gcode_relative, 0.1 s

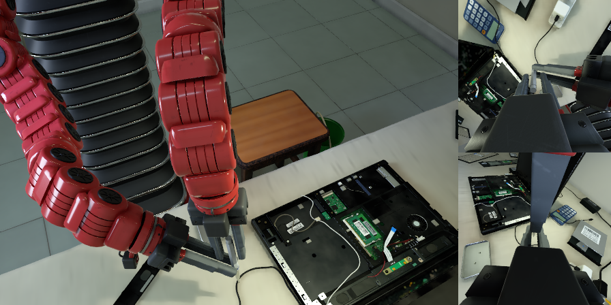R 740 76 119, 47 73 -49, 86 -50 9, 11. L 738 80 162, 15 8 -98, -49 -86 -15, 25. Camera 1018 -49 763, -60 27 -75, 43 91 -1

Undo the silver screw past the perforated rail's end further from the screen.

T1 G91 G1 X0.0 Y0.0 Z0.0 A0.0 B0.0 C0.0 S0.3
T2 G91 G1 X-0.2 Y0.6 Z-0.4 A0.0 B0.0 C0.0 S0.0
